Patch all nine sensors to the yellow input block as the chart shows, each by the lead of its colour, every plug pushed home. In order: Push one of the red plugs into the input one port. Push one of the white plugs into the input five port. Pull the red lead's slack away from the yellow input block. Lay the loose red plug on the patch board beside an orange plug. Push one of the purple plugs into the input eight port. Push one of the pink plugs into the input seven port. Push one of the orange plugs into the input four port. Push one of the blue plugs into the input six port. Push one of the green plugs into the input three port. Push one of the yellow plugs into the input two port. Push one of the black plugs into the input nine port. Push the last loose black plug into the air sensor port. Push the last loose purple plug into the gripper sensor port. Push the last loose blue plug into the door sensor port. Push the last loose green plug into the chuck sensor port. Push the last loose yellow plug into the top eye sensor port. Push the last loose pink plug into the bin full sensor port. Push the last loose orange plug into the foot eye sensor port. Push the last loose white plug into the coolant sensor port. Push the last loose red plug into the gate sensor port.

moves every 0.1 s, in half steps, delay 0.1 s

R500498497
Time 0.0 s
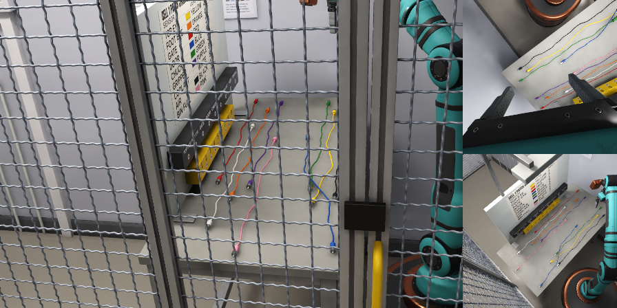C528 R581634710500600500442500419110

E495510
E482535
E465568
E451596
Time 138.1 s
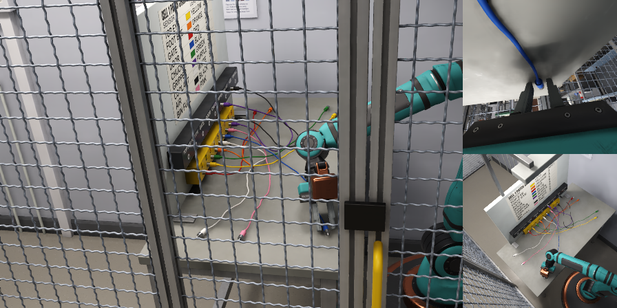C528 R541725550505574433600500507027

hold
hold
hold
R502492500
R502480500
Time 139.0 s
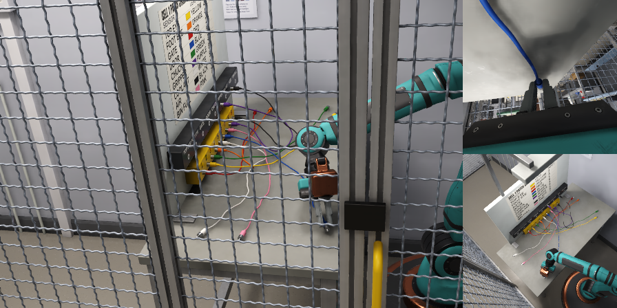C528 R540720551502574433600500503013

R470446544500544502500
R460446556500548502500
R453446567500550502500
R447448578500552500500
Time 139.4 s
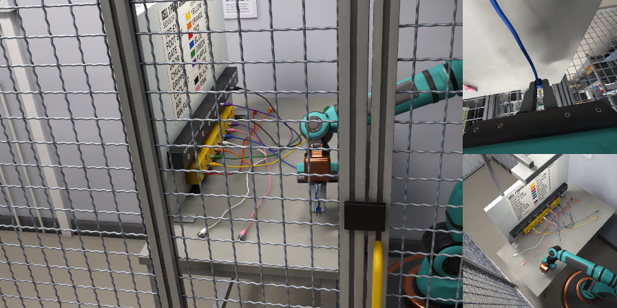C528 R535712559486574434598500479013

R441450587500552500500
R436450594501552502500
R431454601501552502500
R429454609503552501500
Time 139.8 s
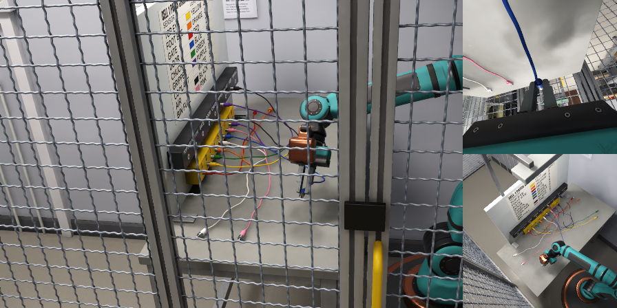C528 R525704573468574440588500453013

R426458615503552501500
R423458618503552501500
R422460620501552502500
R419462622501552501500
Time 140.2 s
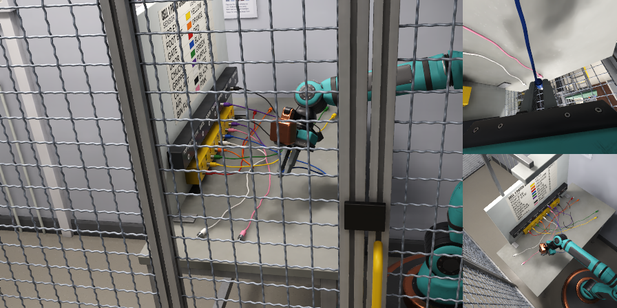C528 R515698588455574450574500432013

R420464622501554501500
R420466623502554501500
R422468621502554501500
R424470620502552501500
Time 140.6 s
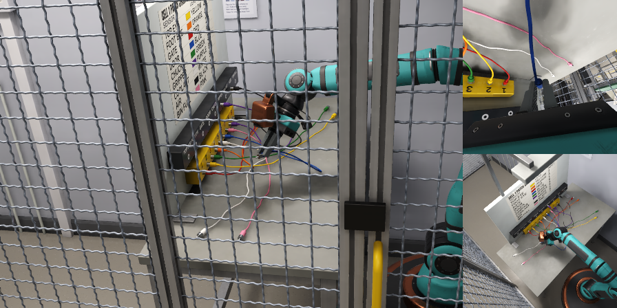C528 R500692610441574467548499412013

R425474614502552501500
R429476609502552501500
R431476603502552501500
R436478595501552502500
